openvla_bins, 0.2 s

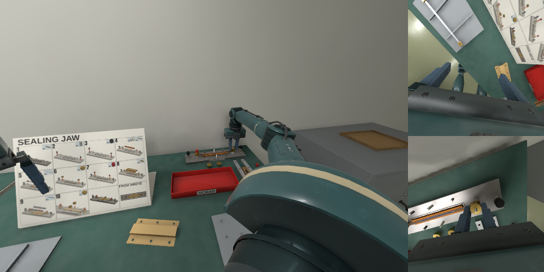R 172 68 802, 1 89 46, 99 -6 9, 25. L -378 130 244, 0 88 47, 63 -36 69, 110. Base. Head -51 28. Camera 1316, 0 -89 -47

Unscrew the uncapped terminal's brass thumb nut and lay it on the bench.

128 128 128 128 48 88 43 128 128 128 128 128 128 255 128 128 128 128 128
